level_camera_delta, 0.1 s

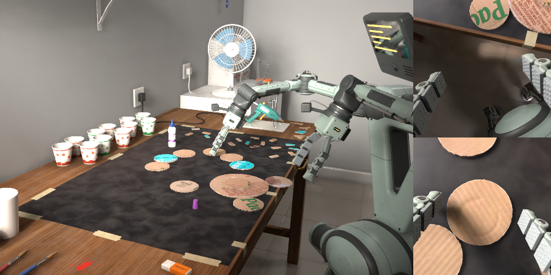R 40 492 1502, -46 88 5, 13 1 99, 100. L 261 390 1033, -47 88 -2, -5 0 100, 100. Camera 508, 1 29 96, 100 -2 0

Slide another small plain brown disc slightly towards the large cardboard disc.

R500506499 L500500500500500500500
